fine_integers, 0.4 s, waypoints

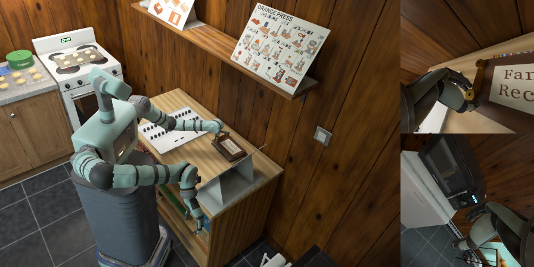R 533 -297 398, -16 -25 -95, 82 -57 1, 55, tips 13 6 105, 18 73 105, 4 74 106. L 390 581 62, 1 -1 -100, 26 -97 1, 30, tips 13 -19 104, 20 -61 105, 6 -61 106. Base. Camera 742 -889 1391, -23 72 -65, 94 33 3
53325,-29698,39793,26292,13773,-3933,5474,1293,596,10454,1757,7310,10549,379,7351,10562,39001,58138,6204,31033,4095,192,2952,1322,-1865,10428,1986,-6063,10517,570,-6092,10563,0,0,0

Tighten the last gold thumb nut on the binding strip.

53256,-29700,39825,26303,13777,-3925,5492,1290,580,10452,1755,7327,10548,381,7366,10565,38841,57962,6111,31023,4650,-14,1880,1222,-2366,10427,1985,-5538,10518,570,-5370,10526,9,-8,-5
